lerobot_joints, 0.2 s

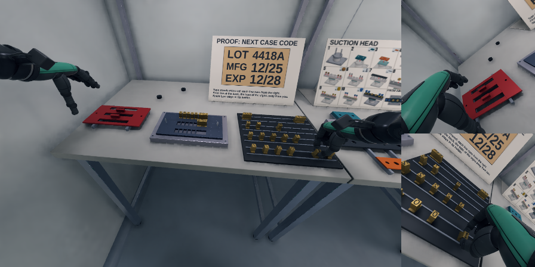R joints 61 100 -54 124 68 -53 44, 471 -397 28, 0 0 -100, 99 -14 0, 3, tips 15 32 124, 16 57 125, 7 43 74, -10 40 66, -22 39 59. L joints 86 73 -58 103 71 -59 22, 612 332 150, 24 -4 -97, -96 15 -24, 96, tips 15 12 123, 21 -106 124, 4 -106 125, -13 -107 122, -28 -104 102. Torso joints 181. Base. Camera 180 -4 373, 74 -4 -67, -5 -100 1
{"right_j1.pos": 60.6, "right_j2.pos": 100.0, "right_j3.pos": -53.9, "right_j4.pos": 124.1, "right_j5.pos": 67.6, "right_j6.pos": -53.2, "right_j7.pos": 44.3, "right_grip.pos": 4, "right_thumb_x.pos": 14.9, "right_thumb_y.pos": 31.7, "right_thumb_z.pos": 124.0, "right_index_x.pos": 15.9, "right_index_y.pos": 57.2, "right_index_z.pos": 125.1, "right_middle_x.pos": 6.7, "right_middle_y.pos": 43.1, "right_middle_z.pos": 73.6, "right_ring_x.pos": -10.1, "right_ring_y.pos": 40.0, "right_ring_z.pos": 65.6, "right_little_x.pos": -21.5, "right_little_y.pos": 38.9, "right_little_z.pos": 59.4, "left_j1.pos": 85.6, "left_j2.pos": 72.8, "left_j3.pos": -57.8, "left_j4.pos": 102.8, "left_j5.pos": 71.4, "left_j6.pos": -59.3, "left_j7.pos": 21.9, "left_grip.pos": 100, "left_thumb_x.pos": 15.1, "left_thumb_y.pos": 12.0, "left_thumb_z.pos": 123.1, "left_index_x.pos": 21.1, "left_index_y.pos": -105.7, "left_index_z.pos": 124.2, "left_middle_x.pos": 4.0, "left_middle_y.pos": -106.2, "left_middle_z.pos": 125.3, "left_ring_x.pos": -12.5, "left_ring_y.pos": -106.9, "left_ring_z.pos": 121.5, "left_little_x.pos": -28.1, "left_little_y.pos": -104.4, "left_little_z.pos": 102.2, "t1.pos": 180.5, "forward.pos": 0.0, "left.pos": 0.0, "turn_left.pos": 0.0}

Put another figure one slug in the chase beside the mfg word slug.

{"right_j1.pos": 60.6, "right_j2.pos": 100.0, "right_j3.pos": -53.9, "right_j4.pos": 124.1, "right_j5.pos": 67.6, "right_j6.pos": -53.2, "right_j7.pos": 44.3, "right_grip.pos": 0, "right_thumb_x.pos": 15.9, "right_thumb_y.pos": 44.8, "right_thumb_z.pos": 119.6, "right_index_x.pos": 18.0, "right_index_y.pos": 45.9, "right_index_z.pos": 120.3, "right_middle_x.pos": 6.7, "right_middle_y.pos": 43.0, "right_middle_z.pos": 70.9, "right_ring_x.pos": -10.1, "right_ring_y.pos": 40.0, "right_ring_z.pos": 62.9, "right_little_x.pos": -20.5, "right_little_y.pos": 39.9, "right_little_z.pos": 56.4, "left_j1.pos": 85.6, "left_j2.pos": 72.9, "left_j3.pos": -57.8, "left_j4.pos": 102.8, "left_j5.pos": 71.5, "left_j6.pos": -59.3, "left_j7.pos": 21.9, "left_grip.pos": 100, "left_thumb_x.pos": 15.1, "left_thumb_y.pos": 12.0, "left_thumb_z.pos": 123.1, "left_index_x.pos": 21.1, "left_index_y.pos": -105.7, "left_index_z.pos": 124.2, "left_middle_x.pos": 4.0, "left_middle_y.pos": -106.2, "left_middle_z.pos": 125.3, "left_ring_x.pos": -12.5, "left_ring_y.pos": -106.9, "left_ring_z.pos": 121.5, "left_little_x.pos": -28.1, "left_little_y.pos": -104.4, "left_little_z.pos": 102.2, "t1.pos": 180.5, "forward.pos": 0.0, "left.pos": -0.1, "turn_left.pos": 0.0}
